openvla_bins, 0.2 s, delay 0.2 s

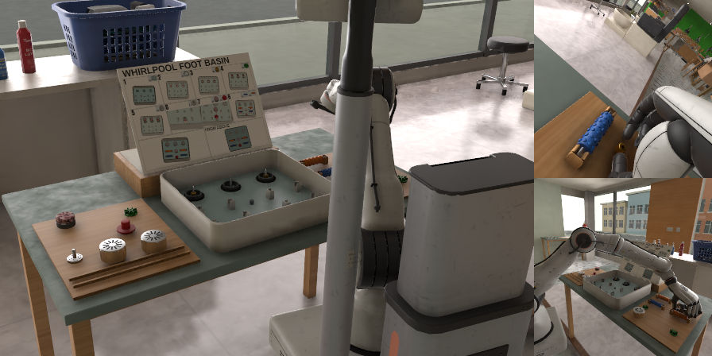R 300 -49 1916, 4 89 46, 76 -33 56, 12, tips 25 43 155, 25 90 157, 9 62 105, -14 57 94, -30 55 85. Base. Camera 754, 2 -91 -42

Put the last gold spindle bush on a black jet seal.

128 128 128 128 128 128 7 128 129 128 128 126 128 128 128 128 128 128 128 128 128 128 128 128 128
